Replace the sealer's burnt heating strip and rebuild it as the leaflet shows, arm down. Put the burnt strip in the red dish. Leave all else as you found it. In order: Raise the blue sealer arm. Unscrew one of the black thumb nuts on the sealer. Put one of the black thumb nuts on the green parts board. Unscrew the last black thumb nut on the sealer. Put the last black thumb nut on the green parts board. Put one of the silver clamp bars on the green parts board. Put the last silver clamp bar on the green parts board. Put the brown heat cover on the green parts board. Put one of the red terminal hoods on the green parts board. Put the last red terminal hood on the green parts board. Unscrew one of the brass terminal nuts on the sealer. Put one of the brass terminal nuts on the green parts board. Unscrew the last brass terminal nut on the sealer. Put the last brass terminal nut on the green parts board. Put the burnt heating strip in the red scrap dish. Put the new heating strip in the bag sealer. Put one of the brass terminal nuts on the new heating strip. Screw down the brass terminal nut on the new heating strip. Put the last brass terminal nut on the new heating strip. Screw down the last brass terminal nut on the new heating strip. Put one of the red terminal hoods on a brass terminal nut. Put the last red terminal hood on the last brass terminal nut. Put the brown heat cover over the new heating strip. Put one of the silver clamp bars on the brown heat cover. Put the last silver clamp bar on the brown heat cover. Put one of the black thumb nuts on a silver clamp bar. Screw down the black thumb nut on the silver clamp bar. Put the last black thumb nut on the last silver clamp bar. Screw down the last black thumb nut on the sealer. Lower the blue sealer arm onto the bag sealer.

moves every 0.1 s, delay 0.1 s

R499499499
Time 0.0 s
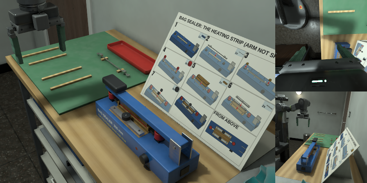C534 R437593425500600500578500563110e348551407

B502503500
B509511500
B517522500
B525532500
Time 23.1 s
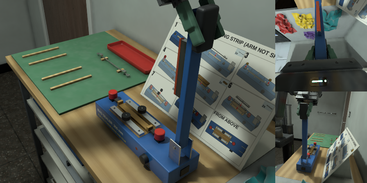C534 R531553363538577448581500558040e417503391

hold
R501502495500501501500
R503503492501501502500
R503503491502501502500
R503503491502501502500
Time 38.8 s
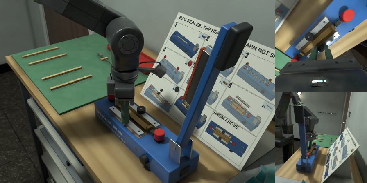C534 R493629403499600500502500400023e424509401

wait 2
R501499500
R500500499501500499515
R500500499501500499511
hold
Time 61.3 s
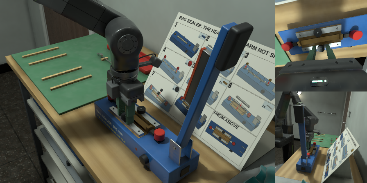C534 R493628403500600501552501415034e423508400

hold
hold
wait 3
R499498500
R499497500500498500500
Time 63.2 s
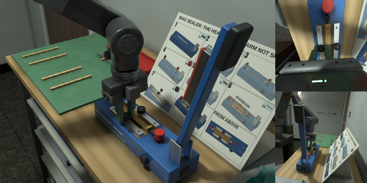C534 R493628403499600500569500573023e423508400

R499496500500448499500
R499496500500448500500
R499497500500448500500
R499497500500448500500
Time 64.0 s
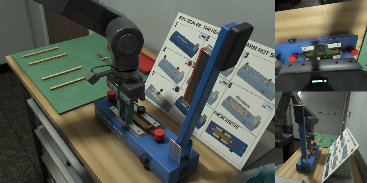C534 R493628403500600500429500571023e423508400

R499497500501448499500
R499497500500448500500
R499497500500448500500
R499497500500448500500
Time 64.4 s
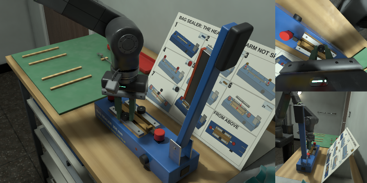C534 R493628403500600500400500501023e423508400

R499497500500448500500
R499497500501448500500
R499497499501448500500
R499497499500448500500
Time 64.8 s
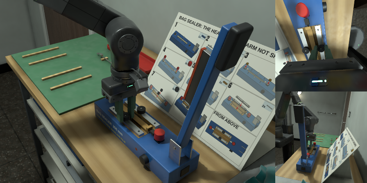C534 R493628403500600500427500431023e423508400

R499497500500448499500
R500497500501450499500
R499497500501461500500
R499497499500475500500
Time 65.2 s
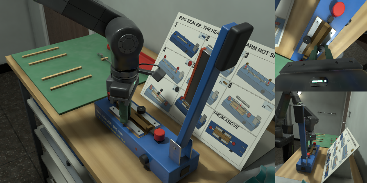C534 R493628403500600500488500401023e423508400

R500497499500486500500
R500497499500492500500
hold
hold
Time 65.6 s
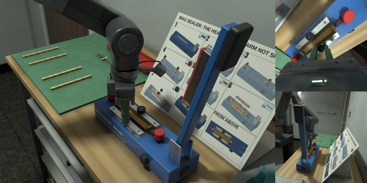C534 R493628403499600500503500400023e423508400

R500498500
R499499500500500499515
R499499499500501499511
R499499499500501500500
hold
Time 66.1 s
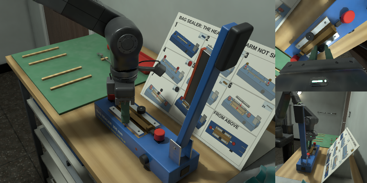C534 R493628403500600500503500400023e423508400

hold
hold
R499500500500502500500
R499500500500510500500
R499499500500520500500
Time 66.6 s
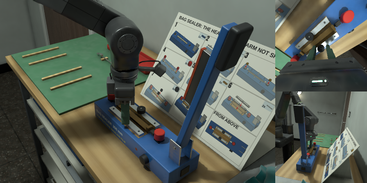C534 R493628403500600500500500400034e423508400

R499499500500534500500
R499499499500546500500
R499499499500551500500
R499499499500552500500
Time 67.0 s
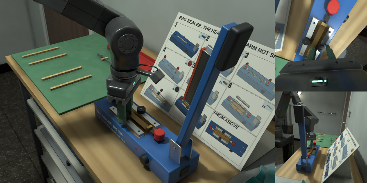C534 R493628403500600500447500415034e423508400

R499500500500553500500
R500500500500553500500
R499499500500552500500
R499499500500552500500
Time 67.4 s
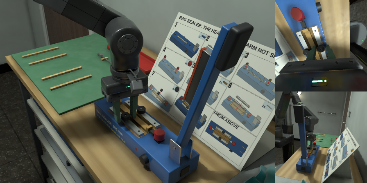C534 R493628403500600500403500476034e423508400

R499499500500552500500
R499499500500552500500
R499499499500553500500
R499500499500553500500
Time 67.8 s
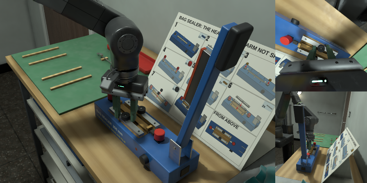C534 R493628403500600500414500551034e423508400

R499500500500552500500
R499499500500552500500
R499499500500552500500
R500499499501553500500
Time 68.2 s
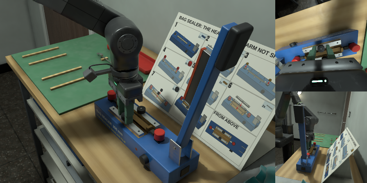C534 R493628403500600500475500597034e423508400

R500499500501553500500
R499499500500552500500
R499500500500552501500
R499500499500552500500
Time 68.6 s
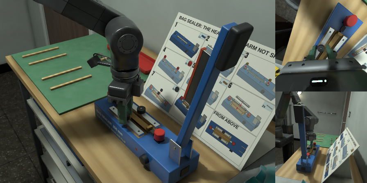C534 R493628403500600500550500587034e423508400

R499500499500552500500
R499499500500552500500
R499499500500553500500
R499499500500553500500
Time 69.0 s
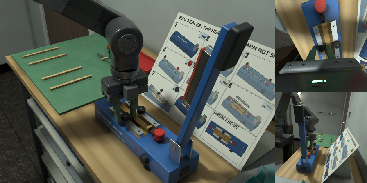C534 R493628403500600500596500527034e423508400

R499499499500552500500
R499499499500552500500
R499500499500553500500
R499500500500550500500
